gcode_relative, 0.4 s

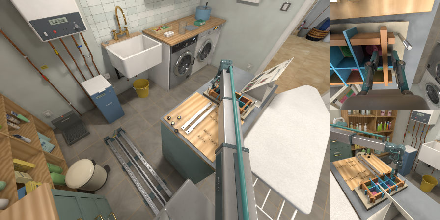R 852 501 909, 0 0 -100, 3 100 0, 31. Base. Camera 6 225 1613, 42 45 -79, 73 -68 0

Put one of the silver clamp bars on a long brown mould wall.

G91 G1 X-1.8 Y-0.5 Z24.8 A0.0 B0.0 C0.0 S31.1
